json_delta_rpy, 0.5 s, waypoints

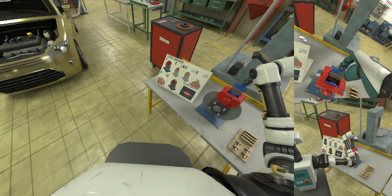R 494 -541 1099, 15 11 -98, 63 -78 1, 0, tips 15 38 124, 24 52 126, 6 53 125, -10 43 56, -22 41 51. Base. Camera 68 -2 1508, 59 3 -81, 5 -100 0

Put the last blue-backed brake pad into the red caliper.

{"arm": {"position": {"x": 0.6, "y": -0.7, "z": -42.8}, "rotation": {"roll": 0.0, "pitch": -0.1, "yaw": 0.0}, "thumb": {"thumb_x": 2.0, "thumb_y": 19.0, "thumb_z": -8.0}, "index": {"index_x": -2.7, "index_y": -10.4, "index_z": -4.1}, "middle": {"middle_x": -0.6, "middle_y": -8.5, "middle_z": -4.2}, "ring": {"ring_x": -0.1, "ring_y": 0.2, "ring_z": -0.3}, "little": {"little_x": 0.6, "little_y": -0.8, "little_z": 0.8}}, "base": {"forward": 0.1, "left": -0.1, "turn_left": 0.0}}
